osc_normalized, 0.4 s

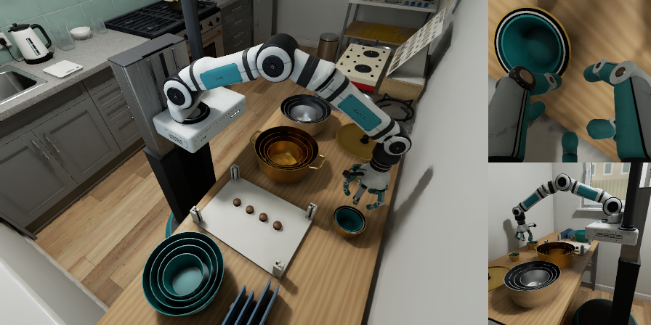R 709 157 97, -3 -15 -99, 16 98 -15, 39, tips 0 -29 147, 38 -12 147, 16 22 108, -16 22 108, -40 -12 146. Base. Camera 706 -472 835, -43 52 -74, 79 61 -3

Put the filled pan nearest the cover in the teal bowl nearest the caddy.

[-0.138, 0.508, 0.014, 0.117, -0.017, 0.001, 0.50, 0.000, 0.000, 0.000, 0.000, 0.000, 0.000, 0.000, 0.000, 0.000, 0.000, 0.000, 0.000, 0.002, -0.006, -0.001, 0.000, 0.000, 0.000]
